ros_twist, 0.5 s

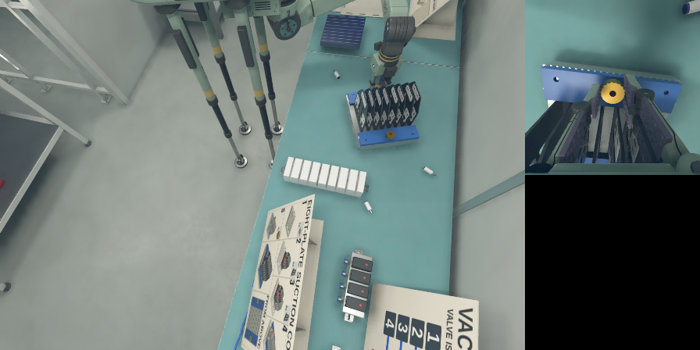R 581 -246 76, -1 0 -100, 96 28 -1, 28. Base. Camera 326 -969 947, -15 37 -91, 99 8 -13

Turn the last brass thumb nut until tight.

twist: {linear: {x: 0.000, y: 0.001, z: 0.007}, angular: {x: 0.00, y: 0.00, z: 0.08}}
gripper: {position: 0.043}
cmd_vel: {linear: {x: 0.000, y: 0.000}, angular: {z: 0.000}}
